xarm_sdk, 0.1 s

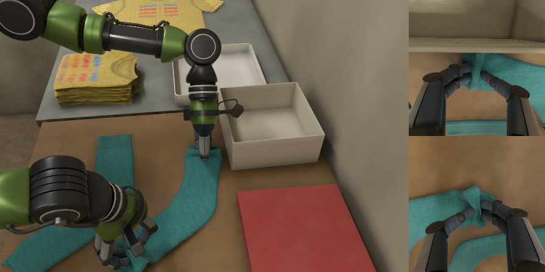R 429 -150 15, 0 0 -100, -88 -48 0, 10, tips 0 -13 142, 12 14 144, -12 14 144. L 590 88 16, 0 0 -100, -7 -100 0, 15, tips 0 15 141, 12 -18 144, -12 -18 144. Base. Camera 527 -525 636, 8 73 -68, 99 -11 -1
right.set_servo_cartesian([429.4, -150.2, 15.4, 179.7, -0.1, -61.4])
right.set_gripper_position(67)
right.move_thumb(0.0, -13.1, 141.5)
right.move_index(11.5, 13.9, 143.9)
right.move_middle(-11.5, 13.9, 143.8)
left.set_servo_cartesian([589.9, 88.0, 15.8, -179.7, 0.1, -3.9])
left.set_gripper_position(104)
left.move_thumb(0.0, 14.8, 141.4)
left.move_index(11.5, -17.7, 144.0)
left.move_middle(-11.5, -17.7, 144.0)
base.move(0.0, 0.0, 0.0)

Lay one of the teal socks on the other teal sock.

right.set_servo_cartesian([431.7, -147.8, 15.3, 179.8, -0.1, -61.4])
right.set_gripper_position(18)
right.move_thumb(0.0, -9.1, 141.5)
right.move_index(11.5, 9.9, 143.9)
right.move_middle(-11.5, 9.9, 143.8)
left.set_servo_cartesian([588.9, 83.7, 15.3, -179.8, 0.1, -3.9])
left.set_gripper_position(52)
left.move_thumb(0.0, 10.8, 141.4)
left.move_index(11.5, -13.7, 143.4)
left.move_middle(-11.5, -13.7, 143.4)
base.move(0.1, 0.0, 0.0)
